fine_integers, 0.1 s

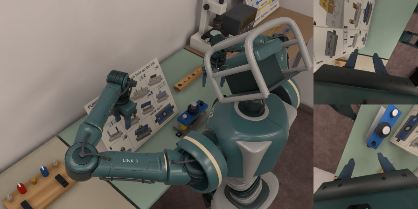R 322 -230 205, -1 0 -100, 68 73 0, 69. L 396 219 232, 1 0 -100, -100 -8 -1, 44. Base. Camera -219 629 1066, 51 -49 -71, -68 -73 1
32214,-22970,20531,-11491,-29126,17,6865,39632,21851,23188,-23073,21264,-88,4388,0,0,0

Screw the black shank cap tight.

done
